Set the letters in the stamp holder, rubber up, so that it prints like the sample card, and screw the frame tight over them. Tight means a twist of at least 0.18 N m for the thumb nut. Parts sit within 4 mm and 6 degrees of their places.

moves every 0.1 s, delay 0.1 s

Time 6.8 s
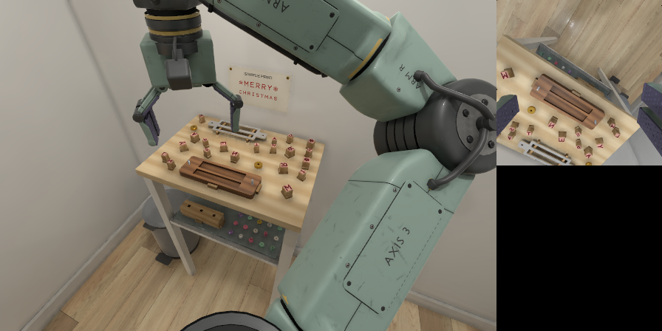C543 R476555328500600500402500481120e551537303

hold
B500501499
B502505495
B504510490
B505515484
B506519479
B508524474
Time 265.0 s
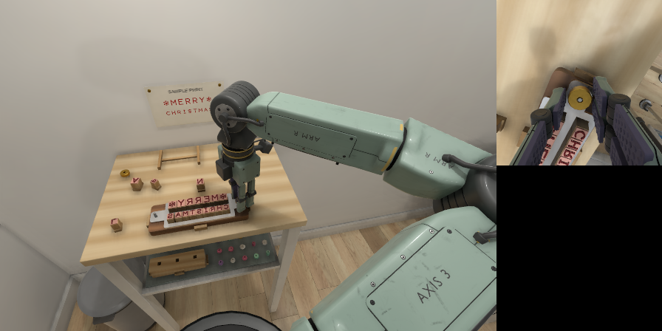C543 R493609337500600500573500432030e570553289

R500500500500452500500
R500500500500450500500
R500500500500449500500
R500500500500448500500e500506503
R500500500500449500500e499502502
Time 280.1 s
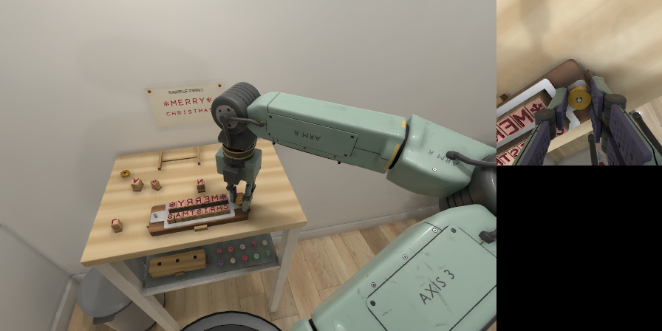C543 R493609337500600500585500447024e569550288

R500499500500540500500e499496499
R501499500500530500500e499499499
R501499500500517500500e500502501
Re500503501
hold
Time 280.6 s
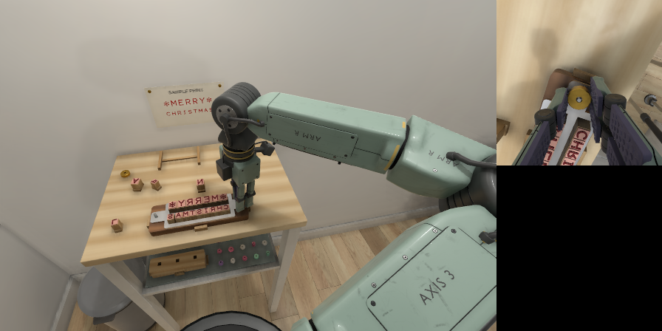C543 R493610337500600500552500415024e569550288

hold
R500499500500500500506
hold
hold
hold
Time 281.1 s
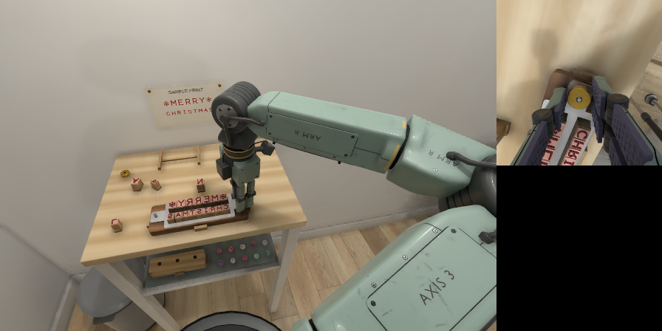C543 R493609337500600500552500415030e569550288

R500500500500497500500
R500500500500487500500
R500500500500474500500
R499501500500461500500
R499501500500453500500
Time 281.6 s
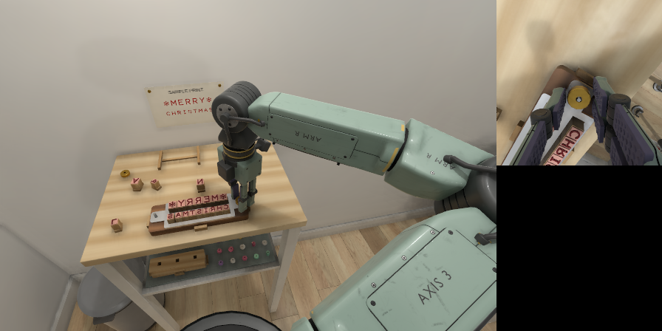C543 R493609337499600500579501439030e570554289

R500500500500450499500
R501500500500449499500
R500500500500448500500
R499500500500448500500e500505502
R500500500500448500500e500503501
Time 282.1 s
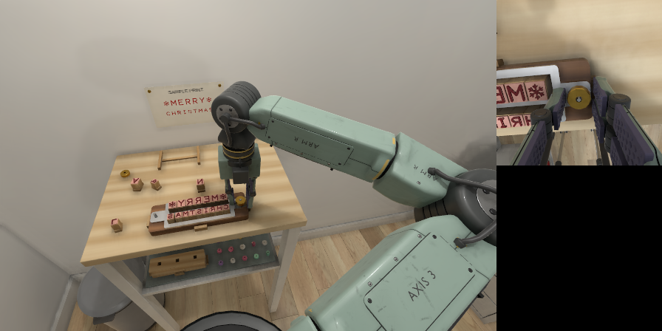C543 R493609337500600500592500538030e570562292

R500500499500448500500e500500500
R500500500500449500500e500499500
R500500500500448500500e500500500
R500500500500449500500e500497499
R500500500500451500500e500501500
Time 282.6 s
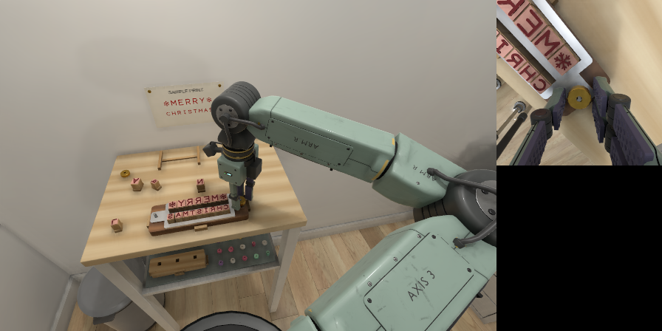C543 R493609337500600500531500595030e571562292

R501500500500458500500
R500500500500470500500e500503501
R500500500500484500500e500495499
hold
hold
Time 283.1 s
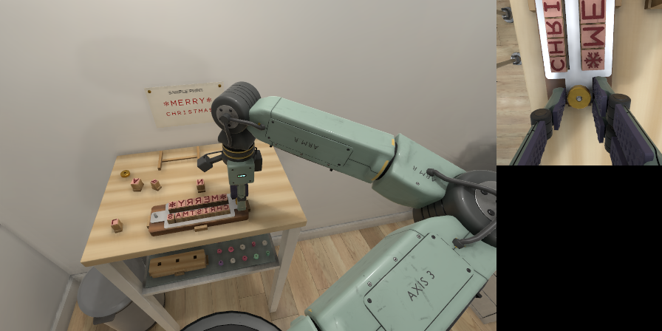C543 R493610337500600500484500599030e571563292

hold
R500500500500500500492
hold
hold
hold
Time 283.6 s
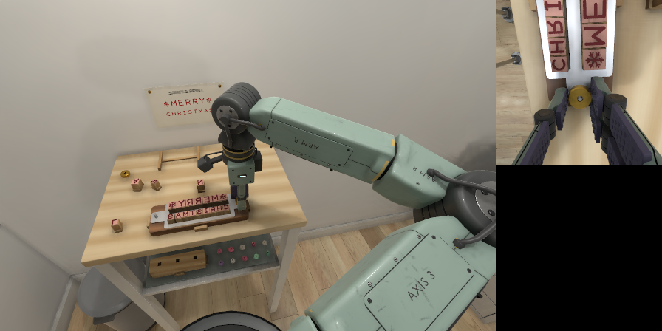C543 R493610337500600500484500599024e571563292

hold
R500500500500500500497
R500500500500500500497
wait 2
R500499500500513500500
R500499500500527500500
R500499500500539500500
R500500500500548500500
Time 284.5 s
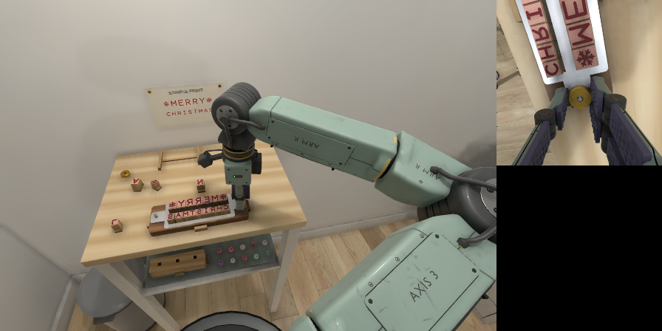C543 R493610337500600500529500596024e571559291

R500499501500551500500
R500499501500551500500
R500499501500552500500e496482494
R500499500500552500500e498495498
R501500500500552499500e498495498
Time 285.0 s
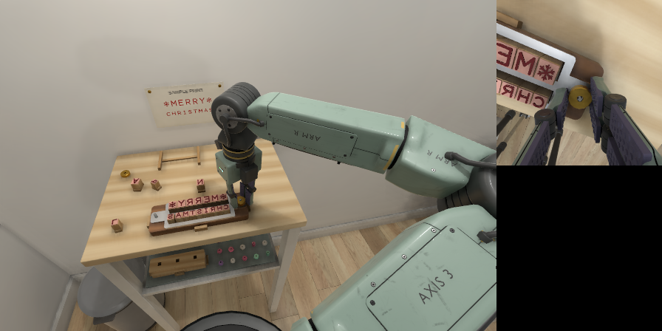C543 R493609337499600500592501540024e569550288

R501500500500551499500e500500500
R501500500500552500500e500498499
R501500500500551500500e501503501
R501500500500551499500e499498500
R501500500500550499500e499498500
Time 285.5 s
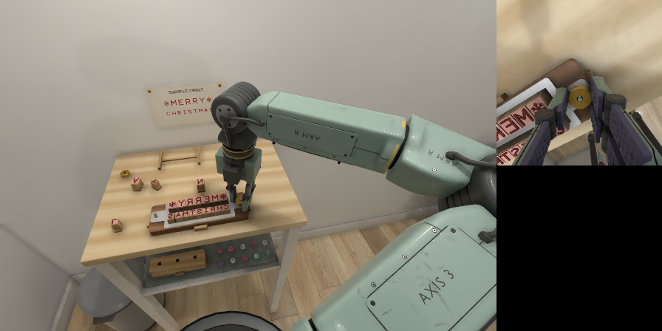C543 R493609337500600500586500448024e569550288

R501499500500542500500e500502501
R501499500500530500500e500501501
R500499500500516500500
hold
hold
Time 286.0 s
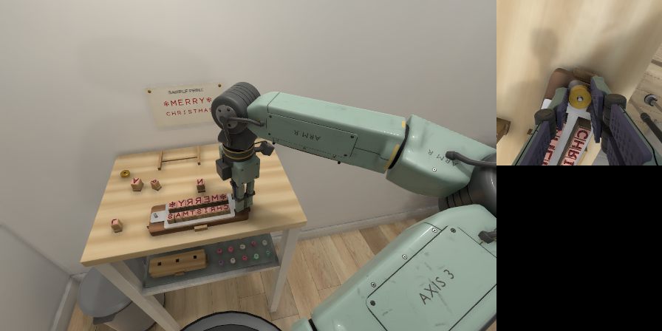C543 R493609337500600500553500415024e569550288

hold
hold
hold
R500498500
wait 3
R500499500500500500506
hold
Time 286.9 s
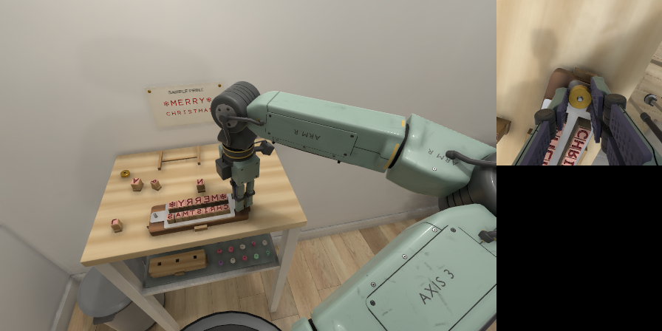C543 R493609337500600500553500415025e569550288

hold
hold
R500501500500493500500
R500500500500481500500
R500500500500468500500
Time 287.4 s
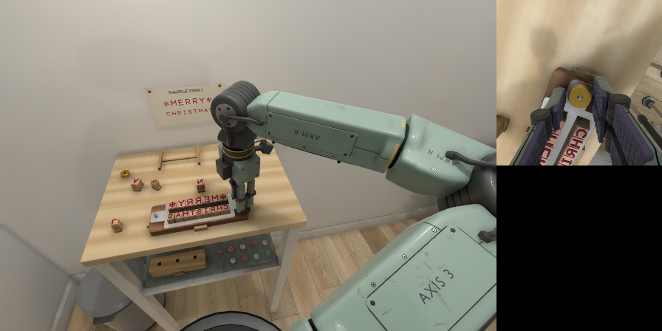C543 R493609337500600500568500427030e569551288

R500500500500457500500
R500501500500451500500
R500501500500448500500
R501501500500448499500e501522508
R500500500500449499500e500513505
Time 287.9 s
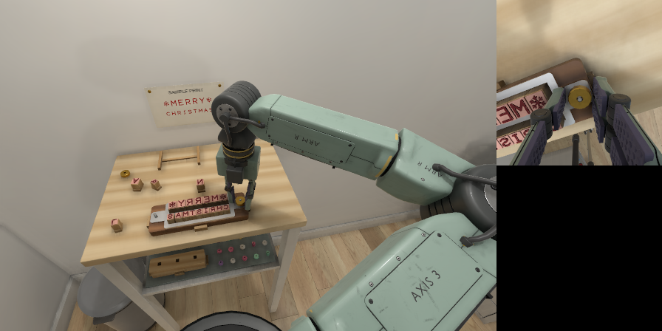C543 R493609337500600500600500501030e570561292

R500500500500449500500e500501501
R500500500500449500500e501501500
R500500499500448500500e500497498
R500500500500449500500e500501500
R501499500500449500500e501501500
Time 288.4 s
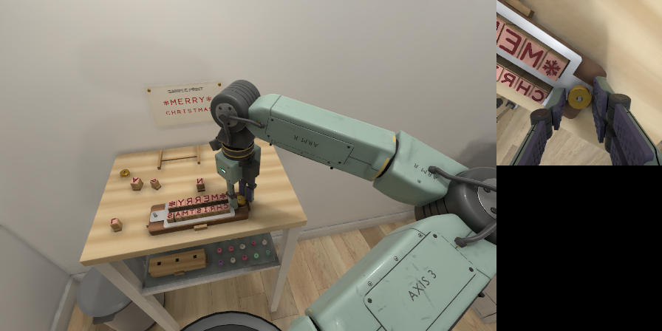C543 R493608337500600500557500582030e570561292

R500500500500448500500e500499500
R500500500500453500500e500502501
R500500500500464500500e500503501
R500500500500477500500e500498499
R500500500500490500500e500496499
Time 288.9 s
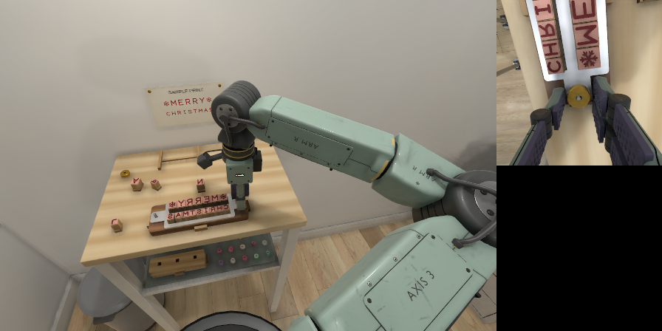C543 R493609337500600500487500599030e571562292

hold
hold
hold
R500500500500500500491
hold
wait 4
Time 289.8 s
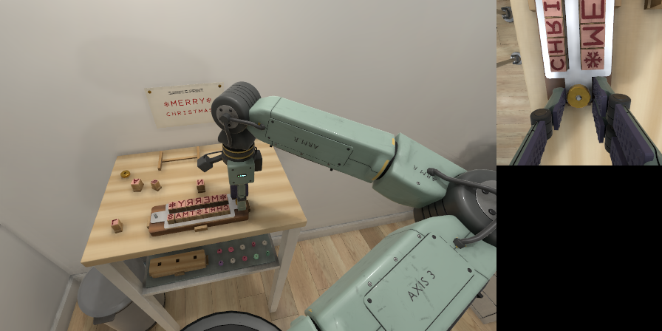C543 R493609337500600500484500599030e571562292

hold
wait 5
R499501500
hold
hold
R500501500500513500500
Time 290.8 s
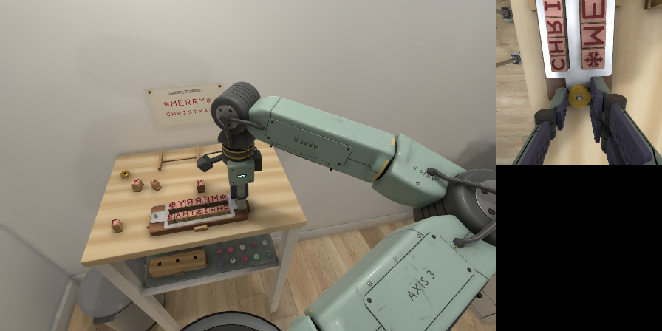C543 R493609337500600500487500599024e571562292

R500501500500527500500
R500501500500539500500
R500501500500547500500
R500501500500551500500
R500501500500553500500
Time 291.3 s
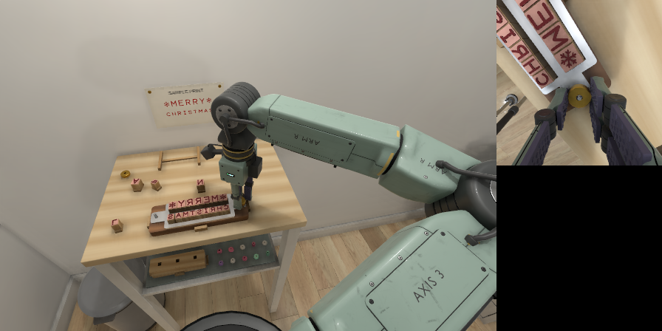C543 R493609337500600500563500578024e570554289

R500501500500552500500e497483493
R500501500500551500500e499496498
R500501500500551500500e500500500
R500500500500551500500e500503501
R500501500500551500500e499497499
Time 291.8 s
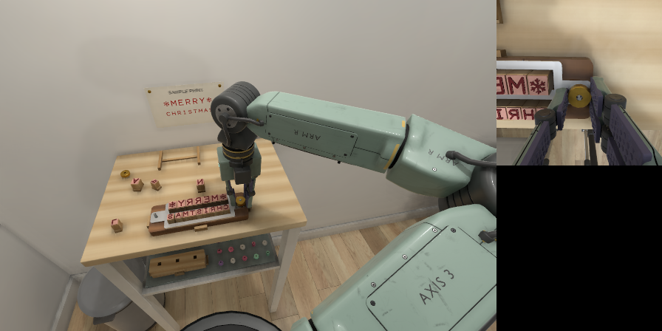C543 R493609337500600500600500493024e569550288

R500501501500552500500e500501501
R500500501500552500500e499498500
R500500501500548500500e501505502
R501500500500534500500e501507502
R500500500500518500507
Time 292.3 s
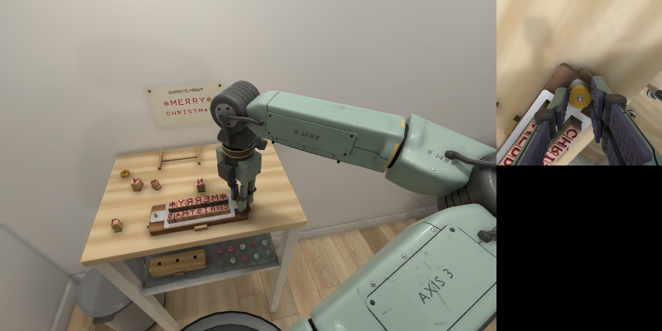C543 R493609337500600500568500427024e569551288

R500500499500510500506
R500500500500509500500
R500500500500509500500
R500500500500508500500
R500500500500505500500
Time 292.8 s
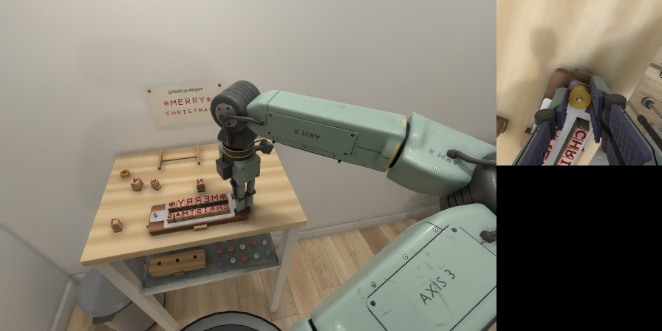C543 R493609337500600500554500416024e569549287

hold
hold
R499500500500500500514
R499500500500500500506
hold
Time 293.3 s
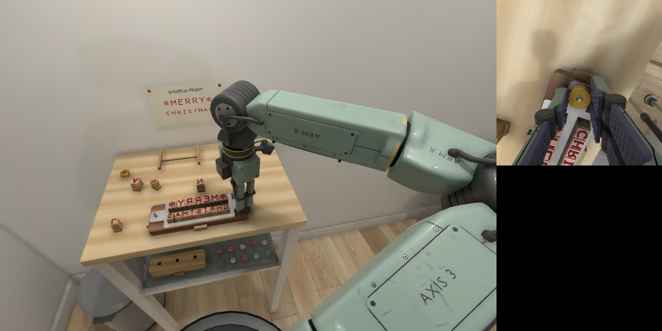C543 R493609337500600500553500415030e569548287

hold
R500500500500498500500
R500500500500487500500
R500500500500474500500
R500500500500461500500
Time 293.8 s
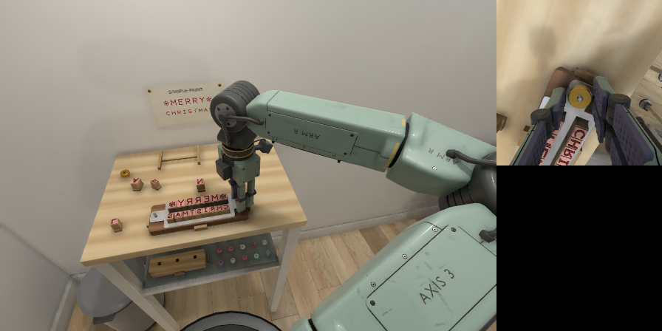C543 R493609337500600500568500427030e569551288

R500500500500453500500
R500501500500449500500e503524509
R500501501500448500500
R500501500500448500500
R500500500500448500500e500503501
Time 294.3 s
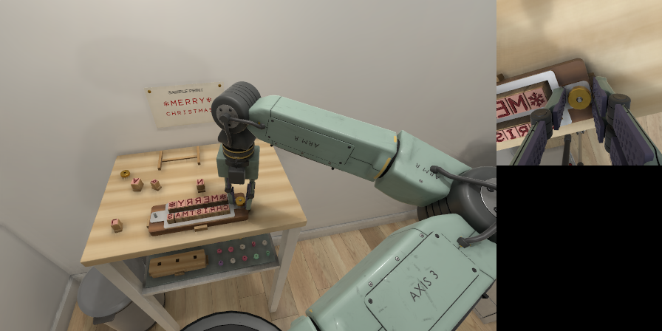C543 R493609337499600500599501510030e571562292

R500500500500448499500e499499501
R501499500500448499500e500503502
R500500500500449500500e500500499
R500500500500448500500e500501500
R500500500500449500500e500496499
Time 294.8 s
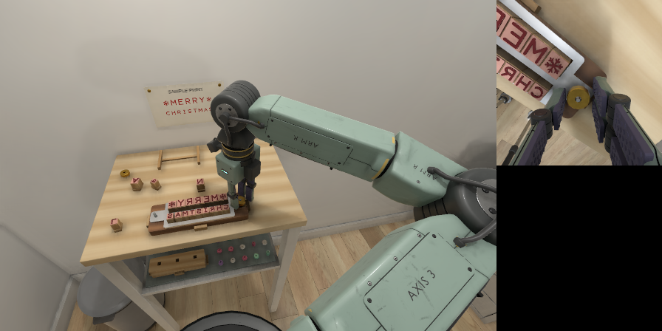C543 R493608337500600500548500588030e570562292

R499500500500451500500e500498500
R500501499500458500500e500505501
R500500500500469500500
R500500500500484500500
R500500500500495500500
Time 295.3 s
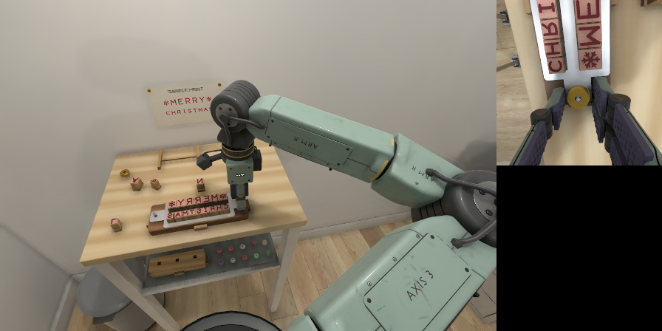C543 R493609337500600500485500599030e570564293

hold
hold
R500500500500500500492
hold
hold
hold
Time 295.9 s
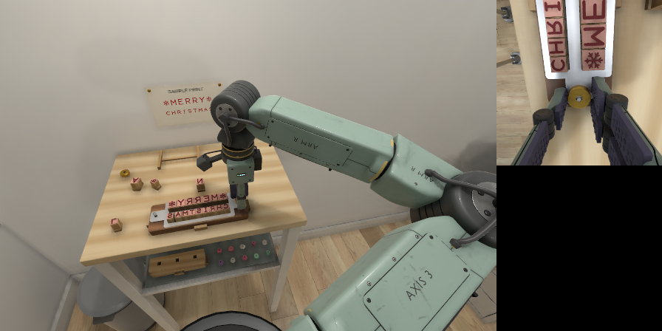C543 R493609337500600500484500599024e570564293

hold
R500500500500500500497
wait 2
R500500500500513500500
R500500501500528500500
R501500501500540500500
R501500500500545500506
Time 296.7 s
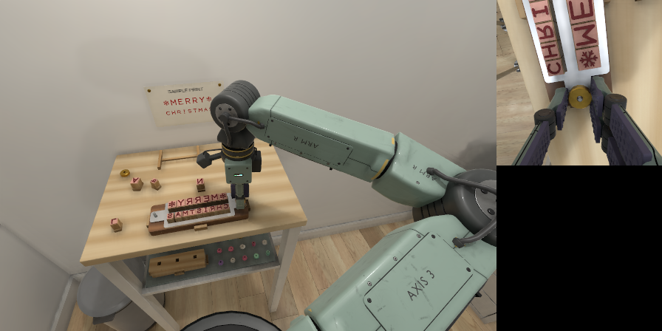C543 R493609337500600500520500598024e570560292

R500500500500488500500
hold
hold
hold
hold
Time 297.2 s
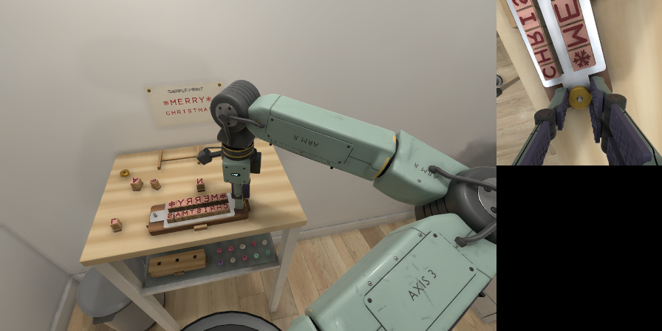C543 R493609337500600500510500599024e570561292

R500500500500500500490
hold
hold
hold
hold
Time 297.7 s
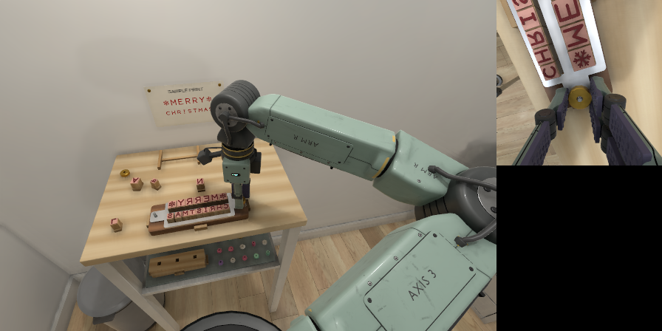C543 R493609337500600500510500600023e570561292

hold
R500500500500503500500
R500500500500506500500
R500500500500507500500
R500500500500507500500
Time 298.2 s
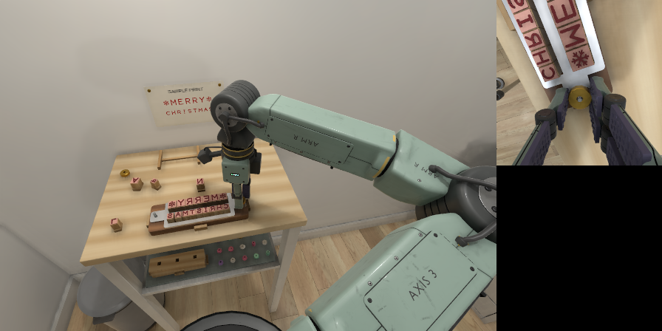C543 R493609337500600500517500599023e570560292

R500500500500508500500
R500500500500508500500
R500500500500506500500
hold
R500500500500503500500
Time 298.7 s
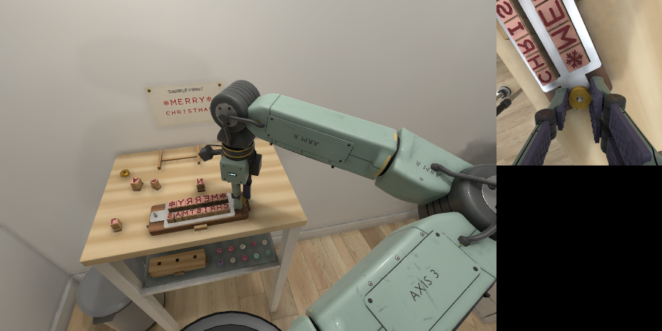C543 R493609337500600500526500597023e570559292

R500500500500503500500
R500501500500503500500
R501501500500503500500
R501501500500503500500
R501501500500503500500
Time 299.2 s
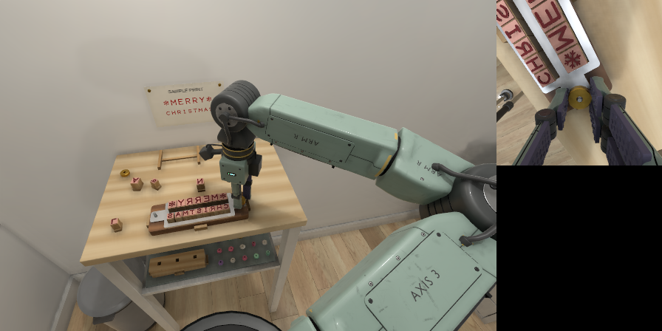C543 R493609337500600500530500595023e570559291

R500501500500503500500
R500500500500504499500
hold
R501500500500503500500
R501500500500505500500
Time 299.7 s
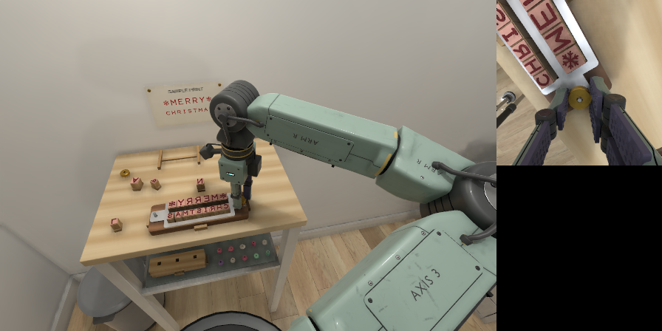C543 R493609337500600500535500594023e570558291

R501500500500507500500
R500500500500508500500
R501500500500508500500
R500500500500508500500
R500500500500508500500
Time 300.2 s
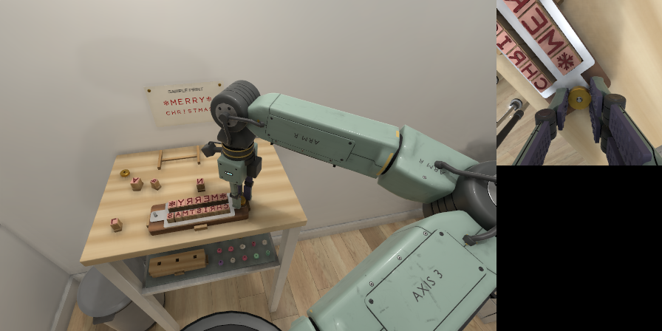C543 R493609337500600500545500589023e570557291

R500500500500506500500
R500500500500504500500
R500500500500504500500
hold
R500500500500503500500
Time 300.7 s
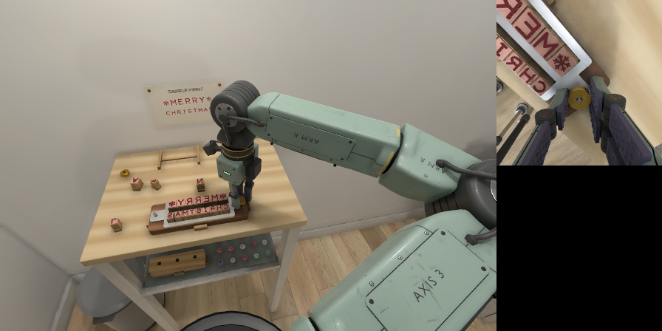C543 R493609337500600500551500586023e570556290

R500500500500504500500
R500500501500504500500
R500500500500499500500
hold
hold
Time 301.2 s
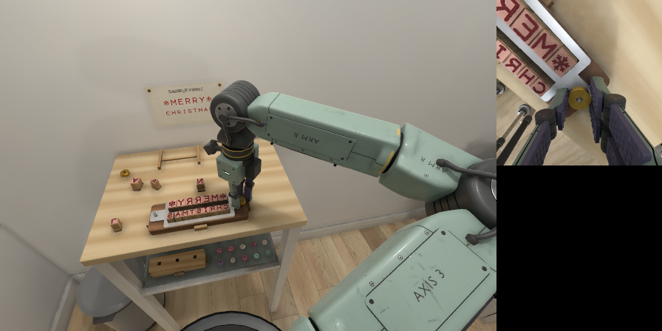C543 R493609337500600500552500585023e570556290

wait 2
R500500500500501500500
R500500500500503500500
R500500500500505500500
R501500500500506500500
R501500500500506500500
R500500501500506500500
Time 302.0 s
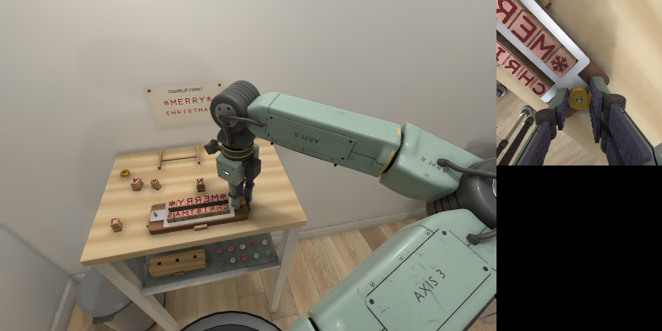C543 R493609337500600500557500582023e570555290

hold
hold
hold
hold
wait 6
R500500501500501500515
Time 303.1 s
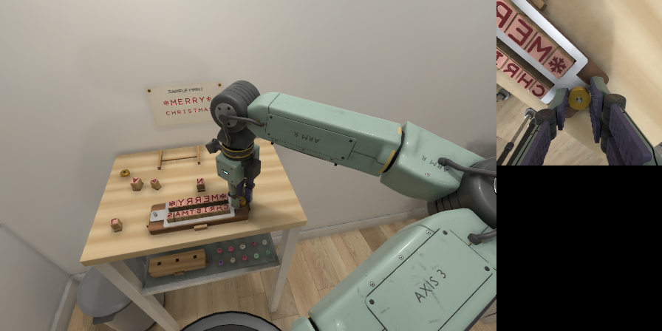C543 R493609337500600500560500580023e570555290

R500500501500501500508
hold
R500500500
hold
hold
R500497500
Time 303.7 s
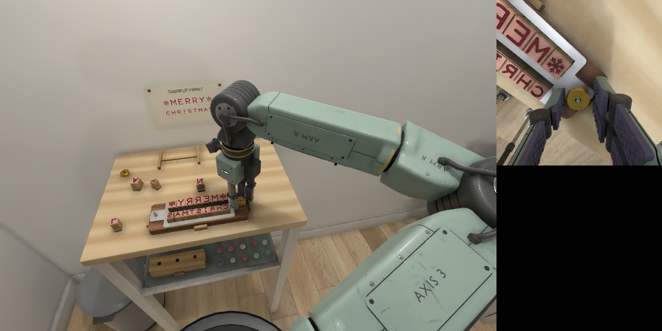C543 R493609337500600500561500579031e570555290

R500495500
R499492500
R498489500
R495488501
R491488503500499500500
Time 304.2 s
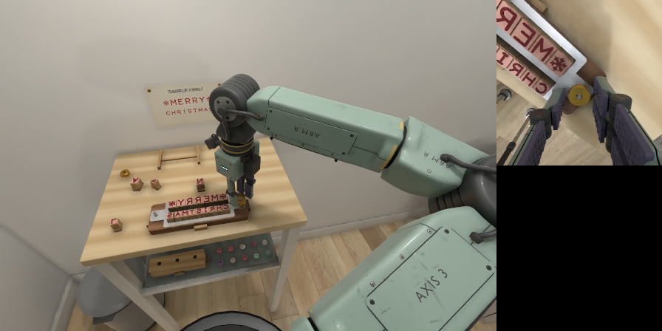C543 R492605337500600500561500579032e569552290

R486491505500494500500
R482494507500490500500
R480498507500486500500
R479499507500483500500
R479500507500482500500
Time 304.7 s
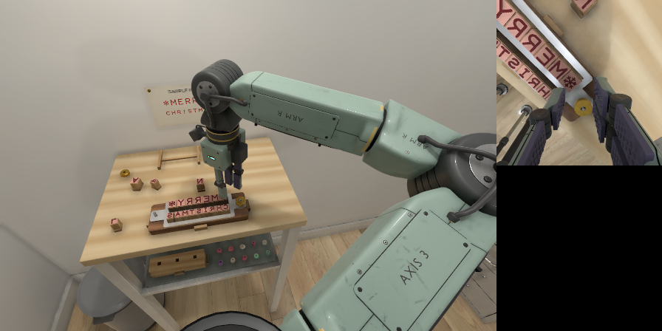C543 R482601340500600499543501590032e562551299

R480500507500483500500
R479501506501483500500
R478500507501482501500
R478500507500482501500
R478501507500482500504
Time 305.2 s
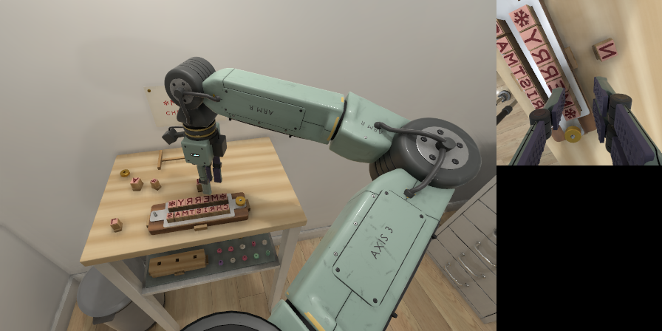C543 R471601344500600500511500599032e553553310

R479501507500483500500
R478501507500482500500
R478500507501482500497
R479500508501482500500
R479500507500482501500
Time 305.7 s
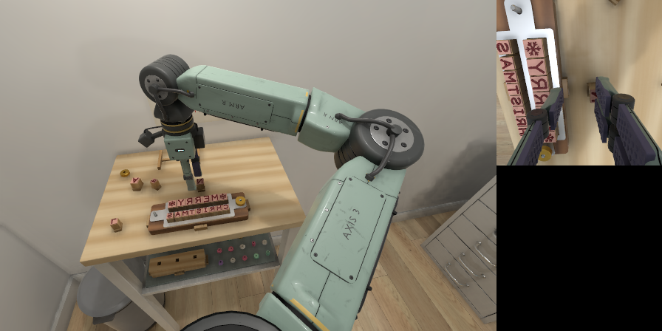C543 R460601348500600500481500598034e543555319

R479500507500483501500
R479500507500483500500
R479500507501482500500
R479501507501482500500
R479501507500482500504
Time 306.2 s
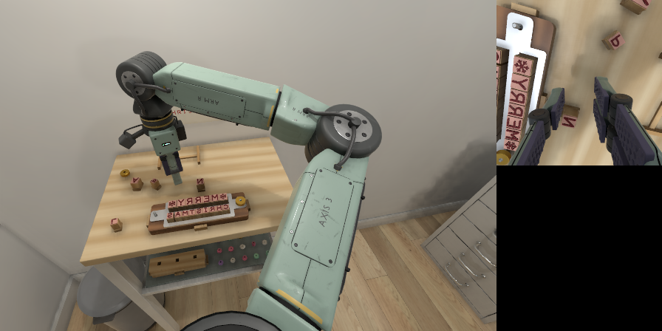C543 R448601352500600500447500585033e532557325

R479501507500482500500
R480501507500483501500
R480500507500483501497
R480500507501482500500
R479500507501482500500
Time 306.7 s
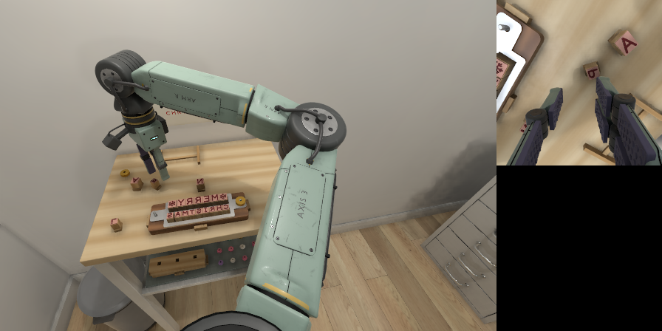C543 R438602355500600499424500565034e521559330

R479500507500482500500
R480500507500482500500e480496504
R479501508501482500500e481490502
R479500508501483501500e480492502
R478500507500483501505
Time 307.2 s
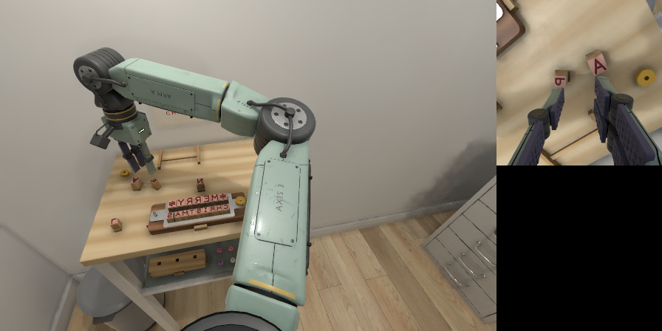C543 R426602359500600500407501536034e510557333

R478500507500482500500
R479500507501482500500
R479500507501482501497
R480500507500483501500
R480500507500483500500
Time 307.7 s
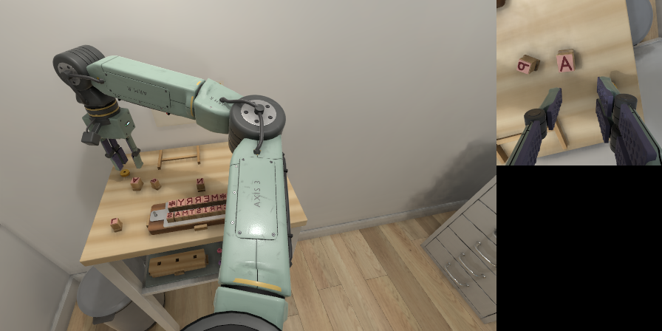C543 R415602363500600500400500503037e497558334

R480500507501483500500
R484503506501487500500
R490508504501492500500
R495511501500496500500
R499512500
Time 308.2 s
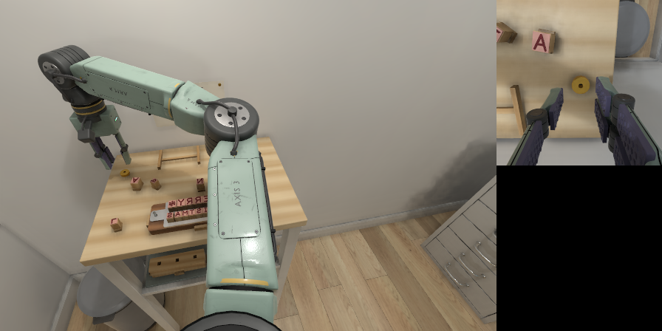C543 R407604366500600500402500480036e489560334

R501511500
R501508500
R500504500
hold
hold
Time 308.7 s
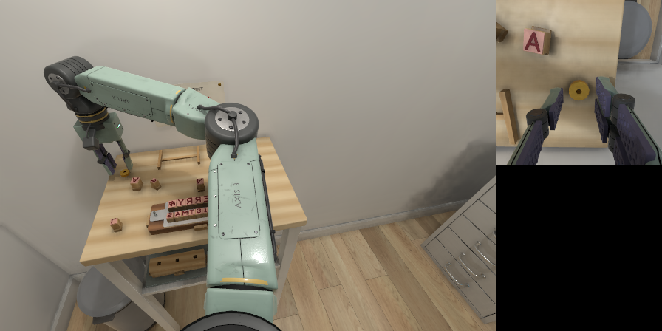C543 R407608366500600500402500479036e490562335

hold
R500501500
R500503501
R500504501
R500505501
R500506501
